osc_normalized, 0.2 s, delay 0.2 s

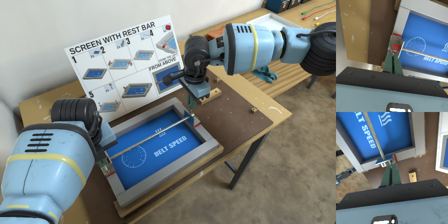R 575 14 989, 0 0 -100, 100 -8 0, 4. L 543 354 991, 0 0 -100, 3 -100 0, 3. Base. Camera 209 339 1532, 54 -34 -77, -55 -84 -2

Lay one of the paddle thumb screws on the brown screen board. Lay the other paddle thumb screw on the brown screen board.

[0.004, 0.001, 0.005, 0.000, 0.005, 0.625, 1.00, 0.000, -0.002, 0.007, 0.001, -0.001, 0.621, 1.00, 0.000, 0.000, 0.000]
